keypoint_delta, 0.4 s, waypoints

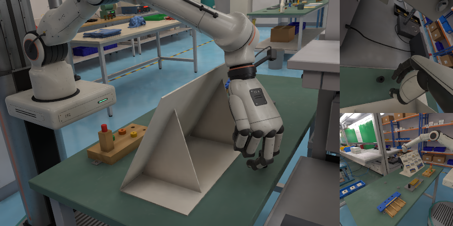R 172 406 703, -17 95 26, 39 30 -87, 29, tips 21 41 177, 34 92 178, 9 90 177, -14 57 93, -30 56 82. Base. Camera 465, -3 37 93, 100 7 0

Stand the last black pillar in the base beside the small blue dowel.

R535485533514505500518503491t500499500i500501500m500503500r499500501l500499503 B500500500
